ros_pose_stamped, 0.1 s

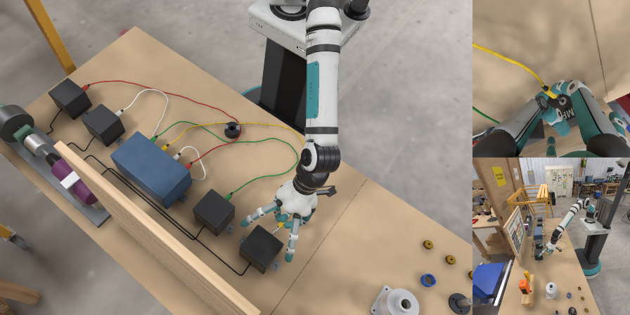R 662 410 51, 37 -1 -93, 93 0 37, 158, tips 0 28 99, 12 -3 145, 69 95 129, -69 95 130, -13 -4 145. Base. Camera 1000 504 1008, -38 -29 -88, -63 78 1
pose: {position: {x: 0.6621, y: 0.4099, z: 0.0506}, orientation: {x: 0.696, y: 0.692, z: 0.133, w: 0.136}}
gripper: {position: 0.1581}
thumb: {thumb_x: 0.0000, thumb_y: 0.0282, thumb_z: 0.0993}
index: {index_x: 0.0124, index_y: -0.0032, index_z: 0.1449}
middle: {middle_x: 0.0686, middle_y: 0.0953, middle_z: 0.1292}
ring: {ring_x: -0.0687, ring_y: 0.0946, ring_z: 0.1295}
little: {little_x: -0.0126, little_y: -0.0039, little_z: 0.1454}
base: {forward: 0.0000, left: 0.0000, turn_left: 0.000}

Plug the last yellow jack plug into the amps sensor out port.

pose: {position: {x: 0.6701, y: 0.4094, z: 0.0492}, orientation: {x: 0.696, y: 0.692, z: 0.133, w: 0.136}}
thumb: {thumb_x: 0.0000, thumb_y: 0.0276, thumb_z: 0.0986}
index: {index_x: 0.0053, index_y: -0.0024, index_z: 0.1417}
middle: {middle_x: 0.0685, middle_y: 0.0953, middle_z: 0.1293}
ring: {ring_x: -0.0686, ring_y: 0.0945, ring_z: 0.1296}
little: {little_x: -0.0055, little_y: -0.0037, little_z: 0.1419}
